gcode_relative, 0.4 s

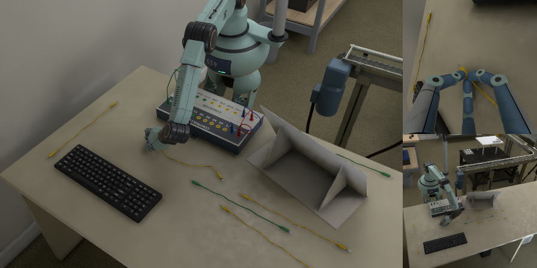R 576 -7 21, -14 -68 -72, 11 71 -69, 7, tips 0 -18 147, 10 -2 142, -6 -1 141. Base. Camera 1336 760 1147, -58 -39 -71, -56 83 0

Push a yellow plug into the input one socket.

G91 G1 X-14.8 Y17.7 Z23.2 A-5.5 B11.5 C20.4 S7.3
